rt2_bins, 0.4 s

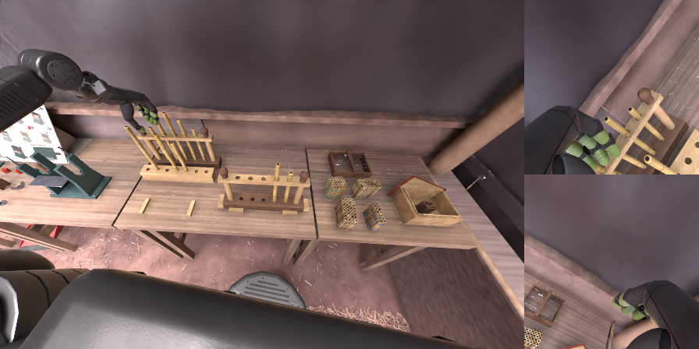R 411 -393 631, 1 0 -100, 100 0 1, 96, tips 15 -12 123, 21 106 124, 4 106 125, -13 107 122, -28 104 102. L 466 458 325, -1 0 -100, -96 27 1, 31, tips 14 -24 124, 21 -70 125, 4 -70 125, -13 -71 122, -28 -73 109. Base. Head 10 52. Camera 65 14 671, 60 11 -79, 17 -98 0

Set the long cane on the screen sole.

0 128 128 128 128 128 128 0 128 128 128 128 128 128 128 128 128 128 128 128 128 128 128 135 194 121 127 127 128 173 128 128 128 128 128 128 128 128 128 128 128 128 128 128 128 128 128 128 128 128
